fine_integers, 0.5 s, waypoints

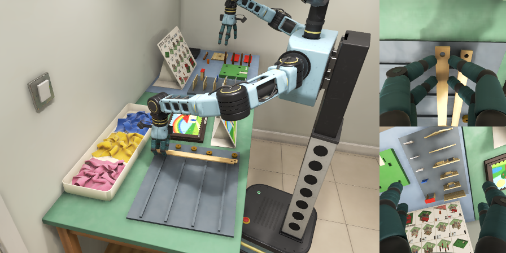R 495 -252 321, 0 0 -100, 0 100 0, 112, tips 19 -66 131, 19 66 131, -19 66 131, -19 -66 131. L 463 465 57, 0 0 -100, 32 -95 0, 14, tips 19 15 130, 19 -16 131, -19 -15 131, -19 15 131. Base. Camera -69 1231 798, 39 -74 -56, -88 -48 2
49500,-25184,32097,-7,-31398,15,11170,1858,-6585,13116,1857,6569,13122,-1857,6569,13122,-1857,-6569,13122,46323,46467,5673,30990,5030,55,1396,1869,1461,13019,1857,-1554,13060,-1857,-1547,13103,-1857,1472,13094,0,0,0

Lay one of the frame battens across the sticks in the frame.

49537,-25226,32069,-10,-31402,-2,11170,1858,-6583,13116,1857,6567,13123,-1857,6567,13123,-1857,-6567,13122,53027,46715,7673,28992,12064,-99,40,1869,69,12410,1857,737,11928,-1857,950,11850,-1857,-925,11925,-24,13,1
